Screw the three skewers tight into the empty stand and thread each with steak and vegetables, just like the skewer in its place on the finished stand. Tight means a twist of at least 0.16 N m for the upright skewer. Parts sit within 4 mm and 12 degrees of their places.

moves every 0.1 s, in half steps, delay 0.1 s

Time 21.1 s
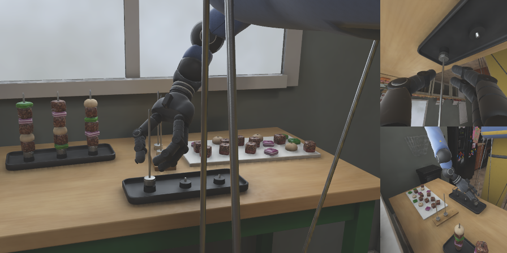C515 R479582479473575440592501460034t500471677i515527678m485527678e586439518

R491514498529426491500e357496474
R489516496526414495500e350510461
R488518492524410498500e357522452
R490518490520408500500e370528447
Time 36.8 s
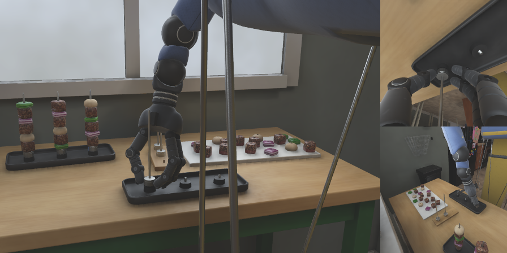C515 R479593478492593463598500481034t500471677i515528678m485527678e546420509

R491496498500402498500e405514451
R491496494500404498500e407516446
R493498493502406498500e408516442
R493498493502406498500e411516439
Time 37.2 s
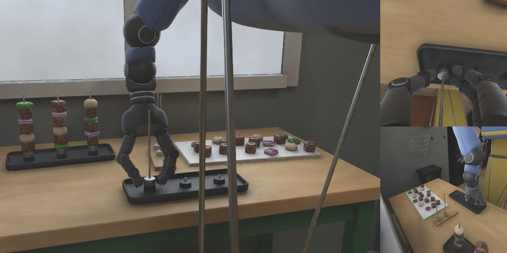C515 R478593479519592467586501551034t500471677i515528678m485527678e528422499

R496498491502404498500e420518442
R498498490504412497500t500507500i500493500m500493500e438518451
R497496493504432497500t500503500i500499500m500499500e457516463
R499498496502456498500t500508498i500495499m500494499e478518480
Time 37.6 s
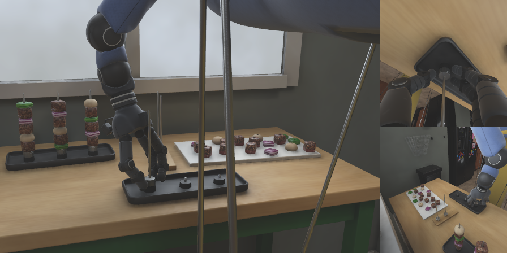C515 R478593478535593486536500593028t500474677i515525678m485525678e516424490

Rt500505500i500496500m500495500e499520496
R500498500502508500500m500496500e523534516
R500498500502532500500t500498501i500497501m500496501e553552535
R502498502500550500500i500496500m500496500e580572548
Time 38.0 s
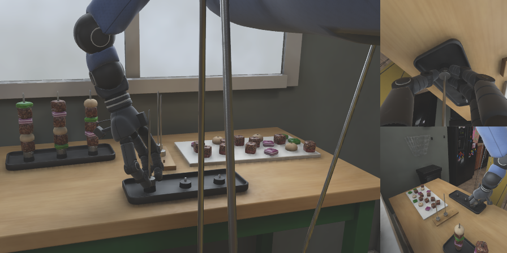C515 R478593478536593490529499596020t500478677i515521678m485520678e521430494

R504500501500566500500t500505498i500497499m500497499
R507500503500576500500t500515495i500492497m500491496
R504498499500586500500t500522491i500487494m500487494
R506498501498596500500t500523491i500486495m500486495
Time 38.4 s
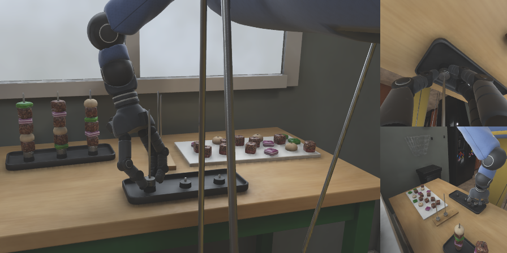C515 R478593478526593473573499569017t500478676i515520677m485518677e542442504

R508498500498602500500i500485494m500487495
R510498500498604500500
R510498498500606500500
R509498496500608502500
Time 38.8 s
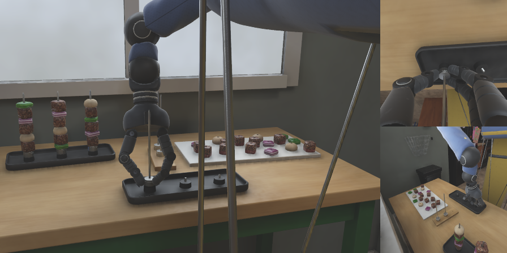C515 R478593478501593462600499499016t500479676i515519677m485516677e574455512

R509498494500608502500
R509498492498608502500
R508498490498606502500
R508498488500608502500e595562474
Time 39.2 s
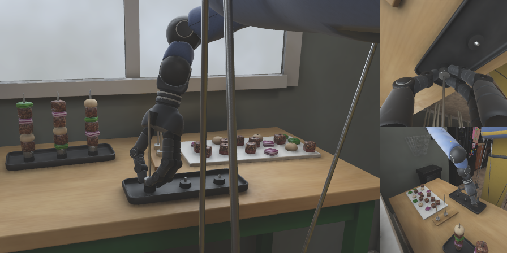C515 R478593478473593474568499427016t500479677i515519677m485516677e603470510

R506498487500606500500e568558473
R504498487500600500500e543558470
R503498485500594502500e523556469
R503498485500588502500e503552471
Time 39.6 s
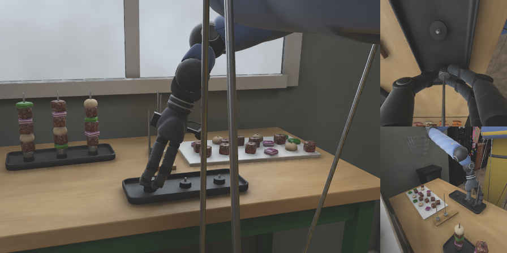C515 R479593478463593500497499400016t500479677i515519677m485516677e612482504

R501498486500584500500t500522490i500486495m500489496e481552473
R499498486502574500500
R499498486502562500500
R500498488502556500500
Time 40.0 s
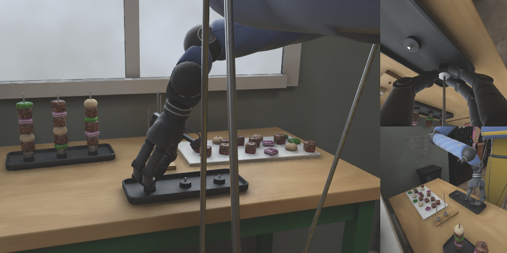C515 R479593478468592522441499419016t500480676i515519677m485517677e607492498

R498498488502552498500e442524482
R498498488502546498500e439514489
R496498489502538498500e448518485
R496498489502532498500e454522482
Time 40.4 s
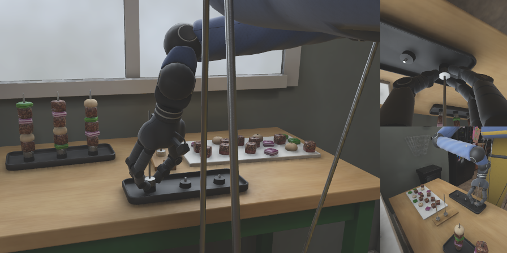C515 R479593478478592531416499446015t500480676i515520677m485517677e597497495

R496498491502532498500e452522481
R496498491500532498500e448516483
R496498489500532498500e435488500
R494498489502534498500e412438531
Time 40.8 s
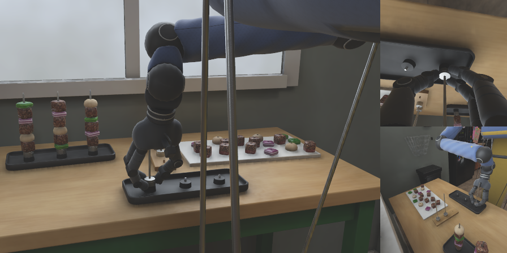C515 R479593478487593536405498470015t500480676i515520677m485517677e587499493

R494500489502538498500e392402543
R494498489500540498500e389398535
R494498491499540496500e396410521
R494498491499542496500e404424510
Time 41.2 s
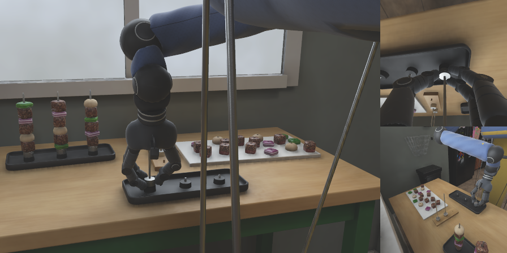C515 R479593478497592538400498496015t500480676i515520677m485517677e565479500

R495498493500542498500t500514495i500490497m500492497e414436500
R495498493500544498500t500503499i500497499m500498499e422444494
R495498493498542498500t500499500i500501500m500501500e433454492
R495498495498524498500t500498500i500502500m500502500
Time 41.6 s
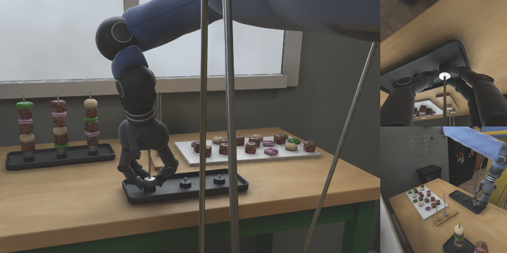C515 R478593478511592537405499531018t500479676i515521677m485518678e549467500

R497498494500508498500t500497500i500503500m500503500
Rt500495499i500506500m500507500
Rt500494500i500507501m500508500
R497498496500498500500i500504501m500508500
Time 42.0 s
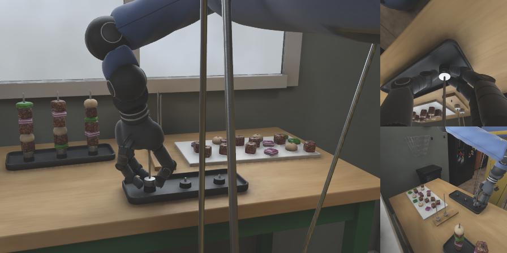C515 R478593477513592536406499535026t500475676i515524677m485523678e547466499

R497498496500482500500m500504500e496474509
R501498496500460500500m500501500
R502496498500442500500
R506498499500432500500e551470533
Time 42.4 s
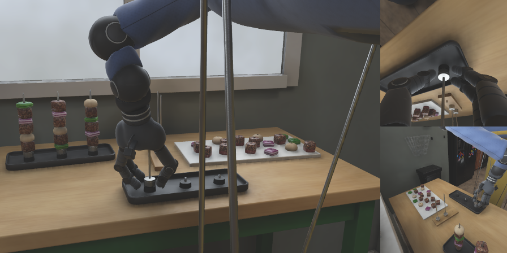C515 R478593477505592538401500515034t500471677i515527678m485528678e550461502

R506496499500426500500
R504496499498426500500
R504498499498430500500e566456536
R502496502498430502500
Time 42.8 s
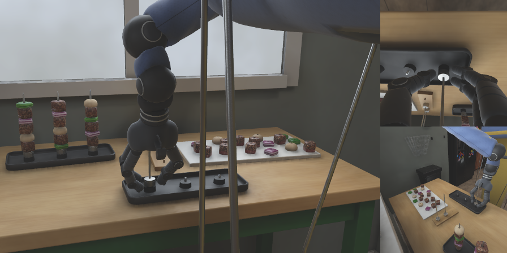C515 R479593477486592535408500462034t500471677i515527678m485528678e561452509

R502496502498430502500e561444533
R504498501498430502500
R502496502498428500500e550446525
R500496502498424500500e541446521
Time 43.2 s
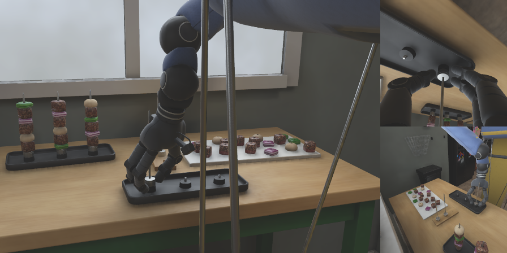C515 R479594477470592524439501420034t500471677i515527678m485528678e570441515

R500496502496422503500e532446516
R501496504496420503500
R499496506498412500500e501452506
R497498507498404500500
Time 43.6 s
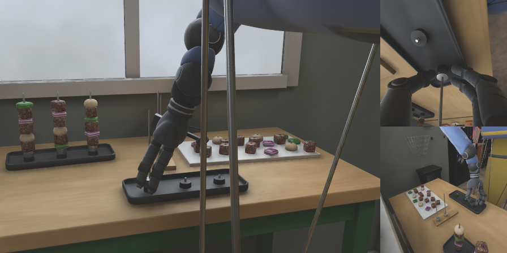C515 R479594477462593502495500400034t500471677i515527678m485528678e572430517

R495496505498398500500e458452494
R497496505498394500500
R494496503498394500500e425470479
R494496501498394498500
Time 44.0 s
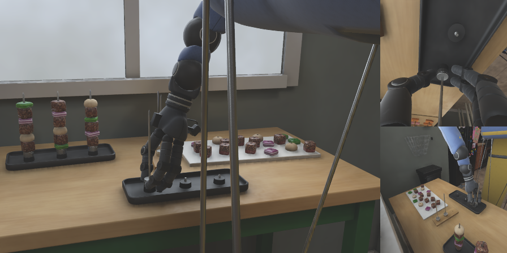C515 R479594478472593475566500425034t500471677i515527678m485528678e560420514

R492496501500396498500
R492496501500398500500e423514470
R494498499500400498500e422522464
R493498497500402498500e408518454
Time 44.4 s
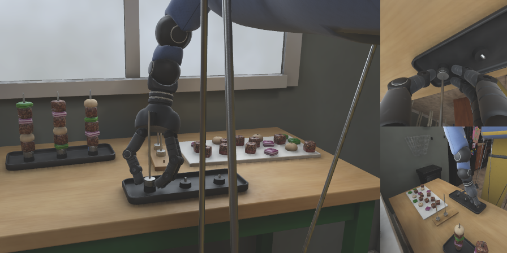C515 R479593479497592462600500493034t500471677i515527678m485528678e543420507

R491498496502404498500e403516447
R493496493502406498500e408514444
R492496491502406498500e410516442
R495496493502404498500e418514440
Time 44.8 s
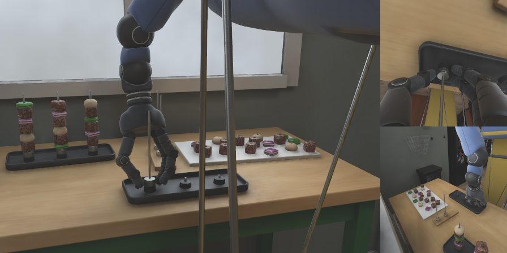C515 R479593478523593470579501561034t500471677i515527678m485528678e525422497

R495496493502408498500t500505500i500495500m500496500e425516445
R497498493502426498500t500511500i500489500m500489500e452518460
R499500492502448498500t500505499i500496499m500496500e473524477
R499498496t500502500i500497500m500498500e495524493
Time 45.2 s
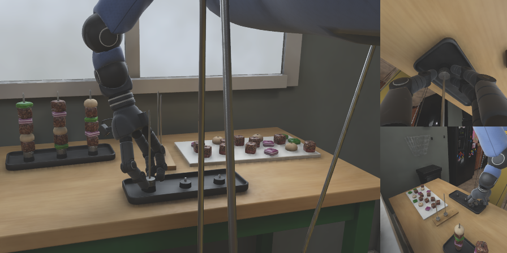C515 R478593478536593488529501596022t500477677i515522678m485522678e515425490

R500498498502500500500t500501500i500498499m500499500e512526508
R502498500502524500500t500509497i500491497m500493498e544542528
R500498500502544500500t500518493i500486495m500487496e571568544
R503498504500562500500t500521491i500482494m500485495e589574550
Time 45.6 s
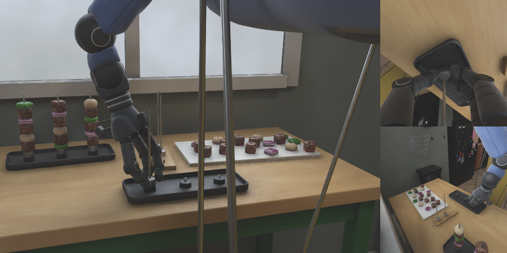C515 R478593478536593487535500594018t500479676i515521678m485519677e525433496

R505498503500574500500t500514495i500486496m500491497
R505498503500584500500t500516493i500485495m500491496
R504498501500596500500t500519492i500484494m500490496
R508498500498602500500t500520491i500483494m500489496
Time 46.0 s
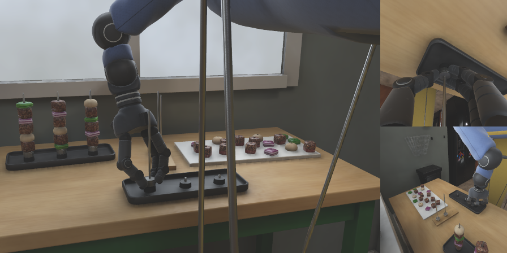C515 R478593478523593470581499558016t500480676i515520678m485517677e548445506

R510498500498604500500
R510498498498604500500i500484494m500490496
R509498496500604502500
R509498496500608502500
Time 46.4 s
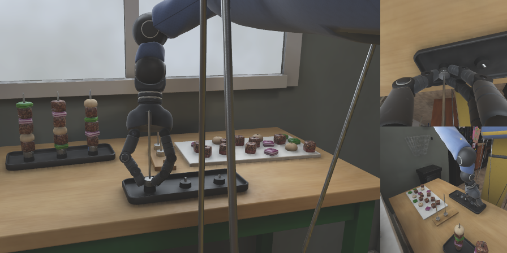C515 R478593478495593463599499485015t500479676i515519678m485516676e580458513

R511498494498608502500e641564492
R511498492498608502500
R508498490500608502500
R506498489500606502500
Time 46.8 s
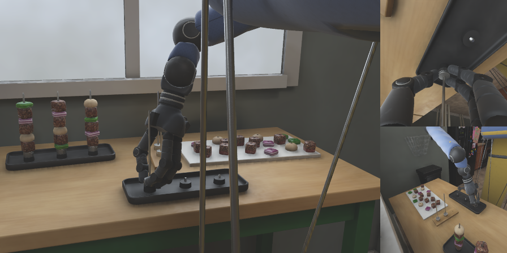C515 R478593478469593478556499417016t500479676i515519677m485516676e606472509

R506498487500600502500e552556472
R503498485500596500500e525552473
R503498485500590500500e505552473
R501498486500586500500e489552472
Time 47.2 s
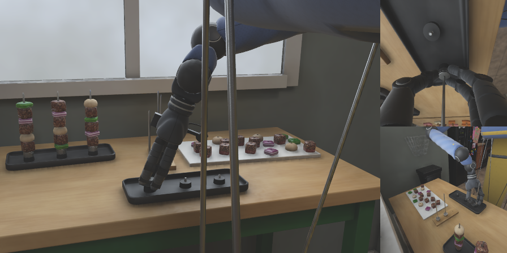C515 R479593478463593505485499401016t500479676i515519677m485516676e612484503

R501498486502576500500e472550473
R499498486502564500500e465544474
R500498488502558500500e459540475
R497498486502556500500e445532480
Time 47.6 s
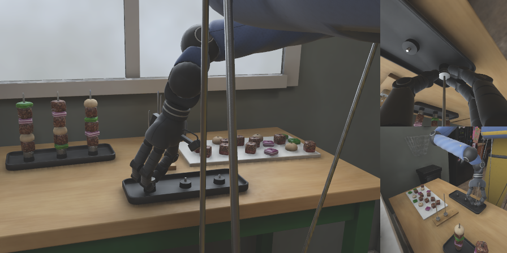C515 R479593478470593523436499423016t500480676i515519678m485517677e605494497

R498498488502548500500e441520487
R496498489502538498500e444518486
R496498489500534498500e450520481
R496498489500534498500
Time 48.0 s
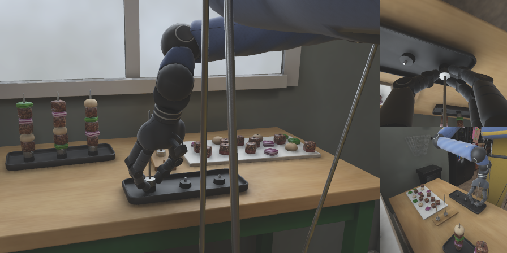C515 R479593478479592532414499449016t500480676i515520678m485518677e595498494

R496498489502532498500
R494498489502532498500e442502493
R493498487500532498500e421454521
R493498487500536498500e398410543
